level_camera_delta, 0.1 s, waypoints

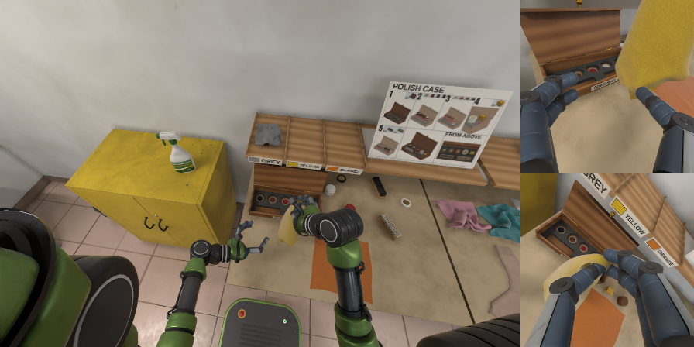R 140 619 336, 5 59 81, 73 -57 37, 0, tips 0 -6 147, 12 4 147, -12 3 148. L -12 820 309, 66 31 69, 72 0 -69, 73, tips 0 46 145, 12 -44 147, -12 -44 146. Base. Camera 1811, 0 80 60, 100 0 0

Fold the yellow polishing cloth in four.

R500500499t500512494i500493497m500491496 L501500500500500500501t500501500i500500500m500500500 B500500500
